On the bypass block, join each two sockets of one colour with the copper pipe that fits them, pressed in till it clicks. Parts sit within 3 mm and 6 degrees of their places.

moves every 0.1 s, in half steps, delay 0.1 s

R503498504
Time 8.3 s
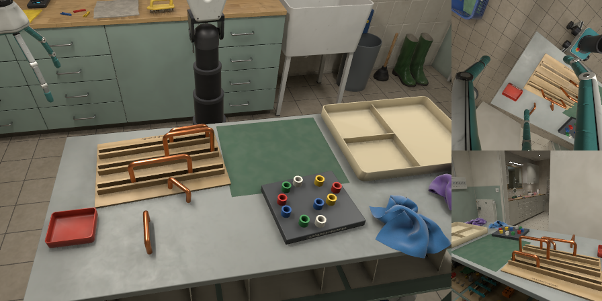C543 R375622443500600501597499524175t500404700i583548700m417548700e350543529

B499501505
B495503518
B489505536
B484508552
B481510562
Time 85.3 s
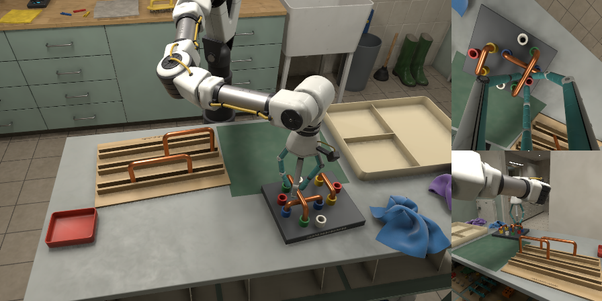C543 R550676402501600497403500475025t500482699i516510699m484510699e473617449

R506488503t500505500i496497500m504497500
R500496502t500505500i496498500m504498500
R500500502t500505500i496498500m504498500
R501500504t500505500i496498500m504498500
R501504506t500505500i496498500m504498500
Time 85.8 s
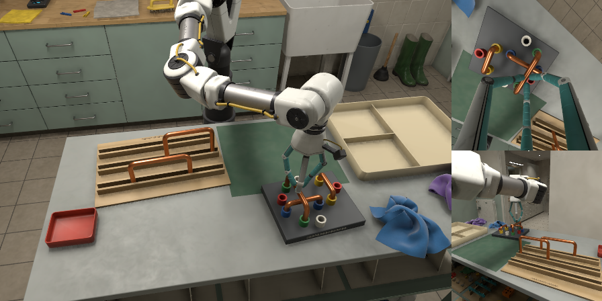C543 R551674402500600499404500473009t500490699i510506699m490506699e475616449

R501508508t500505500i496498500m504498500
R499514506t500505500i496498500m504498500
R498516502i496497500m504497500
R498518500i496497500m504497500
R498518500t500507497i493495497m507496497
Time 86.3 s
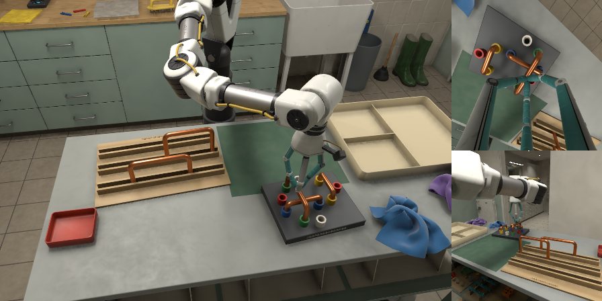C543 R551675403500600499404500474000t500495700i506504700m494504700e475617449

Rt500521491i476486488m524487488
Rt500534482i459477474m541477475
Rt500543475i449470463m550470463
hold
Rt500541476i451470464
R498506502
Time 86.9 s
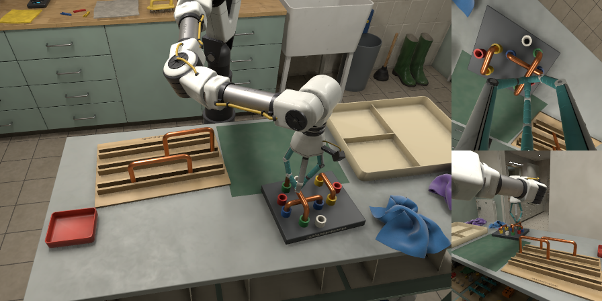C543 R551676403501600499404500474000t500499698i504504698m497504698e475617449

R499490504
R487478506500506502500
R463466511500518502500
R438458518500532500500
R415460525500542500500
R405468531500548500500t500536480i455472469m544472469
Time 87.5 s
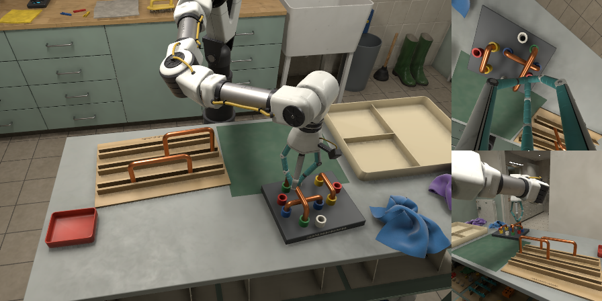C543 R545672404500600499401500483000t500499698i504504698m497504698e467614449

R400476533500550500500t500519491i473482485m526482485
R396482534500550500500t500497499i497496498m502496498
R396488534500550500500t500488501i508503501m492503501
R396490534502550500500t500492501i506503501m494503501
R396492534502550500500t500491501i508505501m492505501
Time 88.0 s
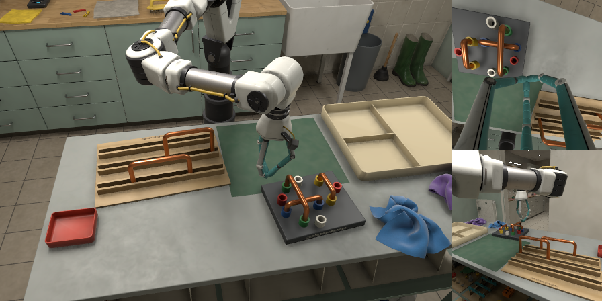C543 R526669409499600498401500516006t500490698i508505699m492505698e445604453

R396492534502550500500t500495501m495503501
R393494532502550500500t500494500i506503500m494503500
R395492532502552500500t500496500i504502500m496502500
R395492530502552500500t500495500i505503500m495503500
R395490530502552500500t500496500i504502500m496502500
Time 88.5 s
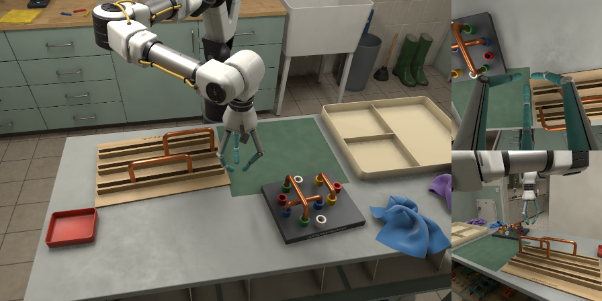C543 R508668414499600499411500545025t500481699i516509699m484509699e431587460

R395488532500550500500t500496500i504502500m496502500
R396486534500550500500
R394486536500550500500m499501500
R392488536500550500500
R392490534500550500500
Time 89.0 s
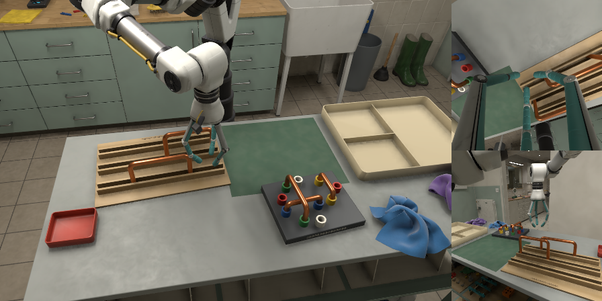C543 R486666420499600499434500575036t500476699i521512699m479512699e416567476

R394492534502552500500e449462569
R393492532502552500500
R393494532502550500500
R393498532500548500500
R401504531500538500500
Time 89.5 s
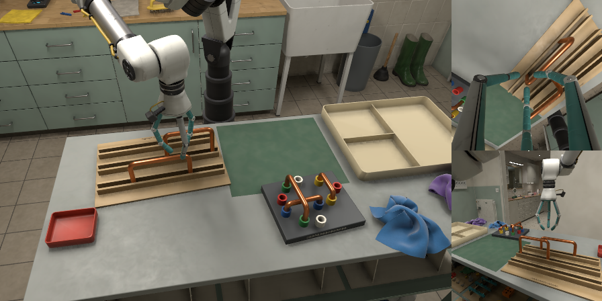C543 R465665426499600500463500593036t500476699i521512699m479512699e407559491

R415514527500526500500
R436518521
hold
R483506506
hold
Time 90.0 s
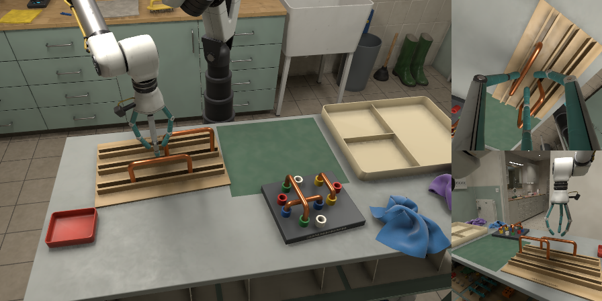C543 R451668430500600500477500597036t500476699i521512699m479512699e403557498

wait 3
R502498502
hold
R504498499
R504498499
R504498499
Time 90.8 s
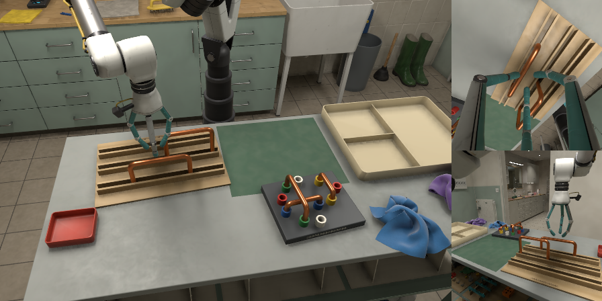C543 R451668430499600500477500597036t500476699i521512699m479512699e403557498

hold
hold
R508514501
R514532500
R516544500
R514546498e506530469
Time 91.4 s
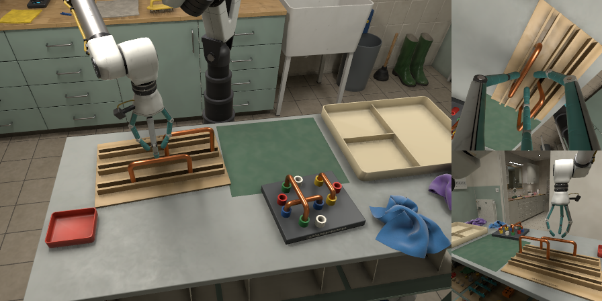C543 R452670430499600500477500597036t500476699i521512699m479512699e404559496

R508540497
R502530500
R502518500
hold
hold
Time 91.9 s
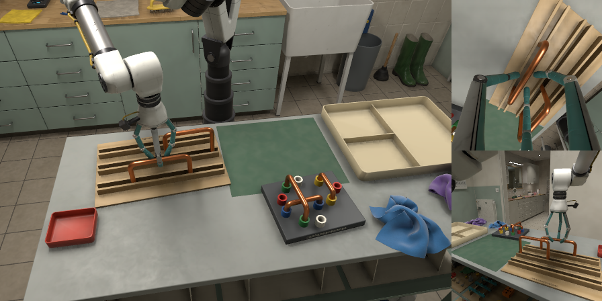C543 R453677429499600500477499597036t500476699i521512699m479512699e405561493

Rt500502500i498499500m502499500
Rt500505500i496498500m504498500
Ri496498500m504498500
Rt500504500i496498500m504498500
Rt500504500i496498500m504498500
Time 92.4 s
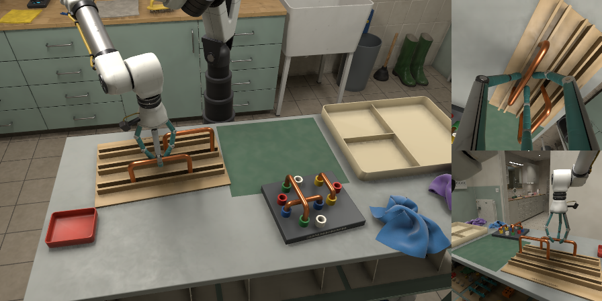C543 R453678429499600500477500597027t500481699i517510699m483510699e405562493

Rt500504500i496498500m504498500
Rt500504500i496498500m504497500
Rt500499500i496497500m504497500
Rt500499500i496497500m504497500
R501490504i495497500m505497500
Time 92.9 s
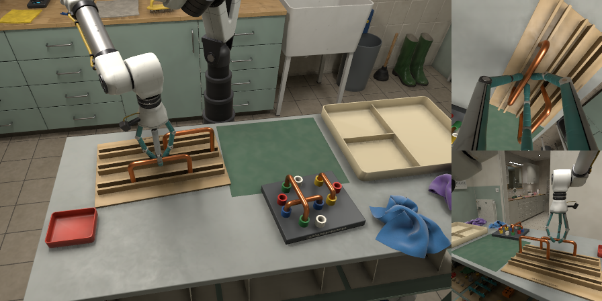C543 R453678429499600500477500597018t500482700i512508700m488508700e405562493

R501482504i495497500m505497500
R503466504i495496499m505496499
R502452502i494496499m506496499
R500442502i494496499m505496499
R501442504i498498499m501498499
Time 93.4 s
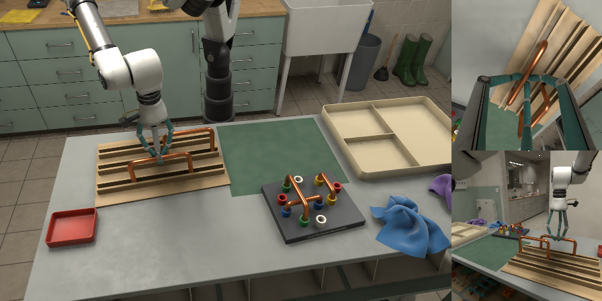C543 R453674429499600500477500597012t500480700i507505700m493505700e404560494

R501456504t500507498i495496497m506496497
Rt500510497i491494496m509494496
Ri492494496
R500494502i492494496
hold
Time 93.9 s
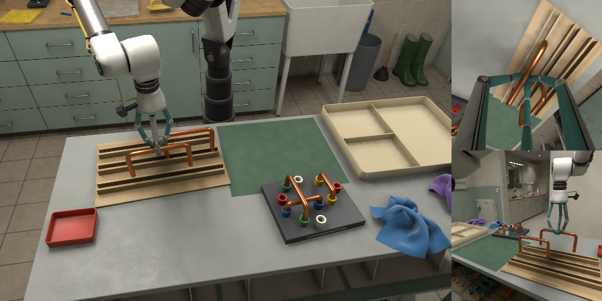C543 R453667429499600500477500597008t500481700i505504699m495504699e404557497

hold
hold
hold
hold
R501496504
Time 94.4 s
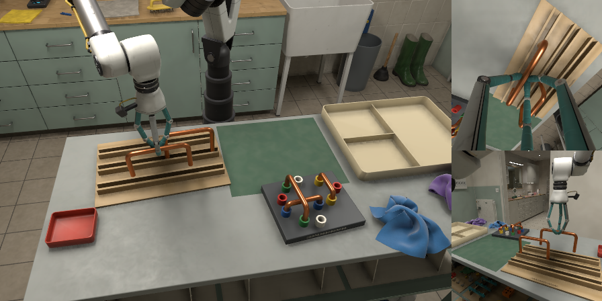C543 R453667429499600500477499597008t500481700i505504699m495504699e404557497

hold
hold
R526482499
R556468495
R595462487498498500500e533506447
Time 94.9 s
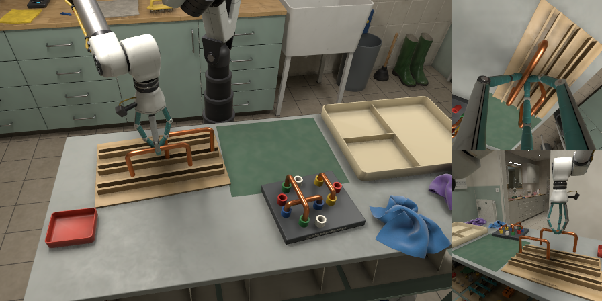C543 R453666430499600500477500597008t500481700i505504699m495504699e404557497

R625464484e545514429
R643470481e556522416
R651474482498498500500e565528409
R651478480e569534408
R646480479e573546408
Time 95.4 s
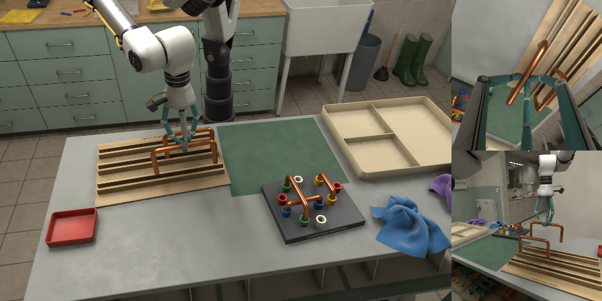C543 R478660425499600499475500597008t500481700i505504699m495504699e415559481

R644480479496500501500e575558407
R644480479
R644478479496498501500
R639480482e583624410
R615482485e574654422
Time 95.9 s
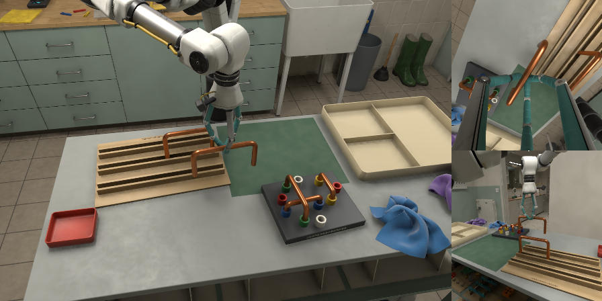C543 R507656420498600498474501597008t500481700i505504699m495504699e431573463

R591486488498500498500
R569488489e574706452
R559490492
R565490491
R590488492e622602476
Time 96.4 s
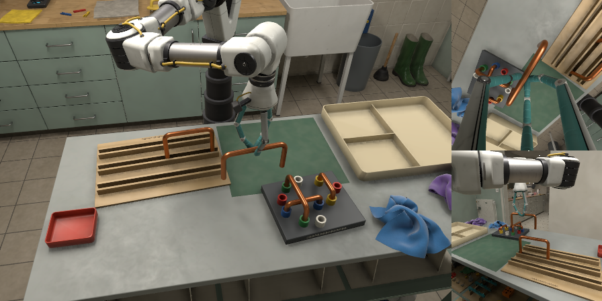C543 R523655417499600498474502597008t500481700i505504699m495504699e446609453

R616488491e636558476
R637490486496498501500e644528479
R647494483e647502483
R645514483494496501500e634492490
R635538484e614484495
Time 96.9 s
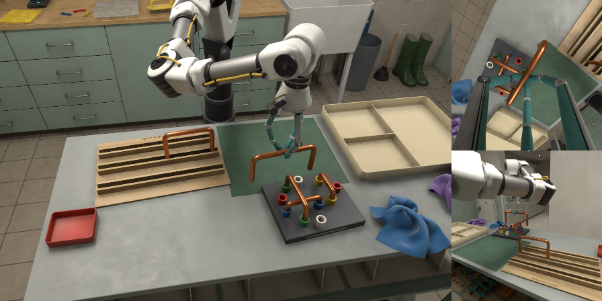C543 R543654414498600497474502596008t500481700i505504699m495504699e468616449

R604558490e579496502
R566564495e545504502
R532548498e519512504
R510528501
hold
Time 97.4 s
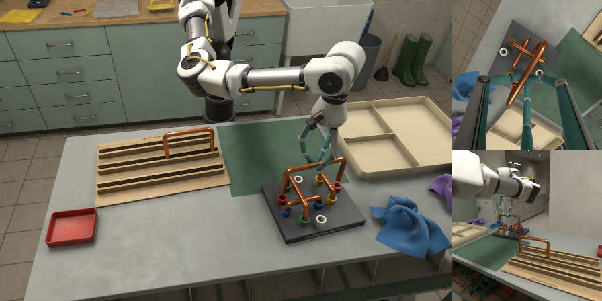C543 R563664412497600496472503596008t500481700i505504699m495504699e484616449

hold
hold
hold
hold
R499496504
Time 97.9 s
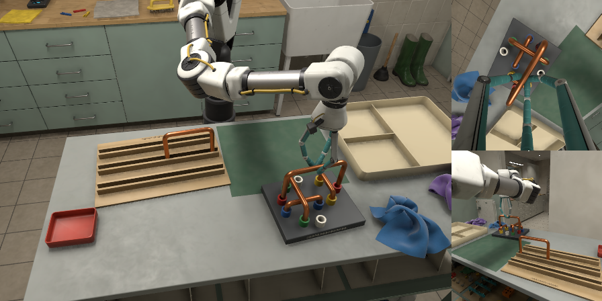C543 R563666411498600495472504596008t500481700i505504699m495504699e484616449

R497496506
hold
hold
hold
hold
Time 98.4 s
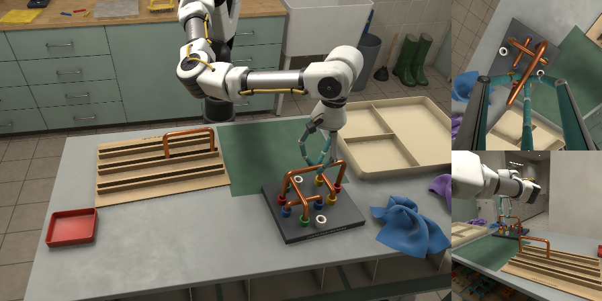C543 R563666412498600495472504596008t500481700i505504699m495504699e484616449

R501502508500502502500
R503508510
R504512512501502504500
R501512508
R501510506
R499508504
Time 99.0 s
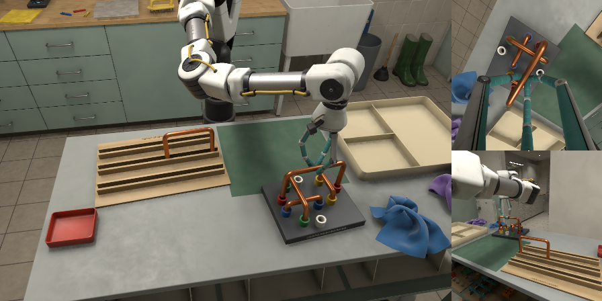C543 R563668413496600496473503596008t500481700i505504699m495504699e485617450

R499510504
R499512504
R499516504
R499518504
R499520504
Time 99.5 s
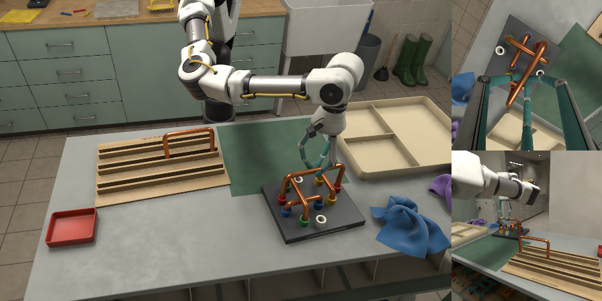C543 R563671413496600496473503596008t500481700i505504699m495504699e484618450

R499520504
hold
R498506502
hold
hold
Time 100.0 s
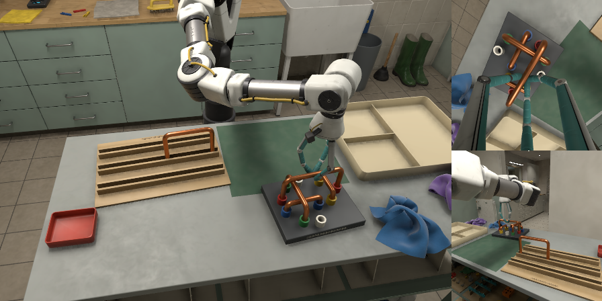C543 R563674413496600496473503596008t500481700i505504699m495504699e484619450

hold
R499498504t500507498i495496497m506496497
Rt500503499i503500499m497501499
Rt500498499i512506500m488506500
Rt500496500i514507501m485507501
Rt500496500i512506501m488506501
Ri505503500m495503500
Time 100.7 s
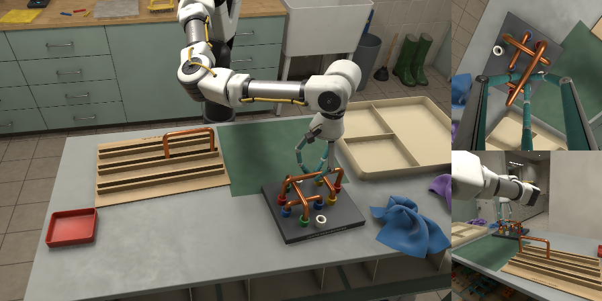C543 R563674413496600496473503596025t500479699i515509699m485509699e484620450

Ri501501500m499501500
hold
R500490502500500498500t500501500
R500478500501500496500
R499468494505500495500t500505500i497498500m504497500
R500462488507500495500
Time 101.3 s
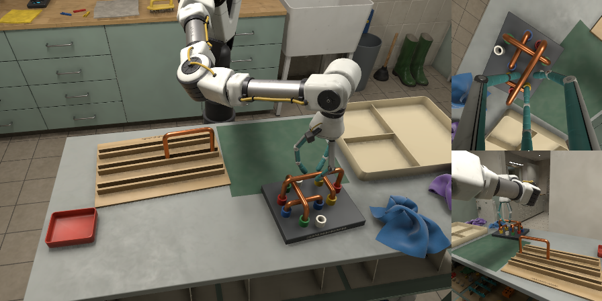C543 R564672413497600497473503596031t500479699i519511699m481511700e483619450

R500468488507500495500t500505500i496498500m505497500
Rt500505500i496498500m505498500
Rt500505500i497498500m505498500
R500494502t500505500i497498500m505498500
R500498502t500505500i497498500m504497500
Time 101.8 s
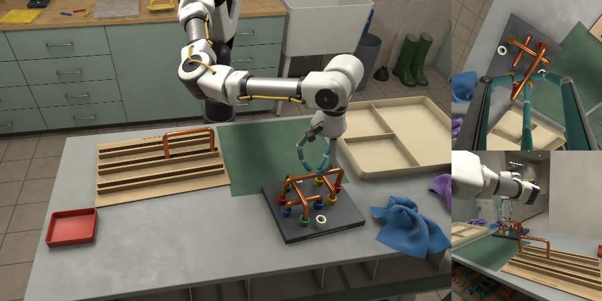C543 R564669411500600500473500596015t500487699i513508699m489507700e485617450

R502500502t500505500i497498500m504497500
R501504504t500505500i497498500m504497500
R499510506t500505500i497498500m505497500
R499516506t500505500i497498500m505498500
R497520504i496498500m504498500
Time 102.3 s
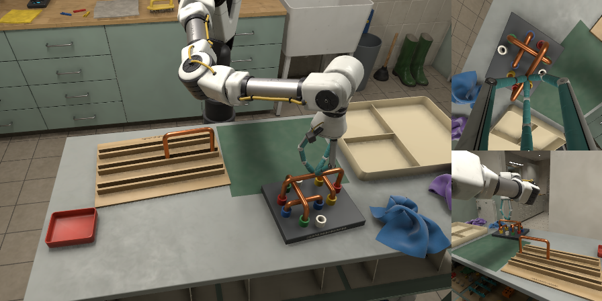C543 R564670411500600500473500596001t500494700i508505699m495502699e485618450

R497524504i496498500
Ri496498500
hold
Rt500503499
hold
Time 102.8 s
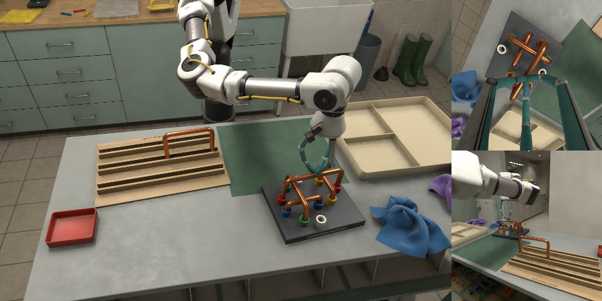C543 R564670412501600499473501596000t500493701i507503699m495501699e484618450

hold
R496500501i496498501m501502501
R492480503
R470466514t500511496i490495496m511496496
R439454530t500512496m512495495
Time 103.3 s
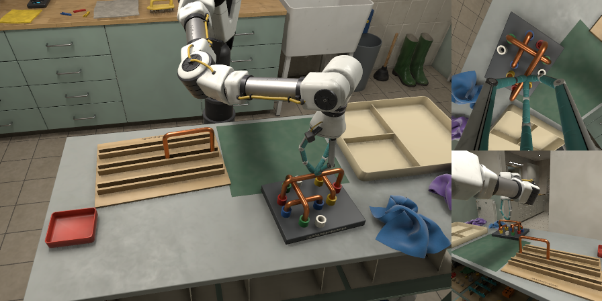C543 R563669411500600500473500596000t500495700i505503700m495503700e484618450

R403452547500502500500t500507497i494496496m508496496
R381462558t500501499i498498499m503498499
R371474563t500492500i505502500m494503500
R371480565t500497500i502500500m498501500
R369486566502502502500t500494500i505503500m495503500
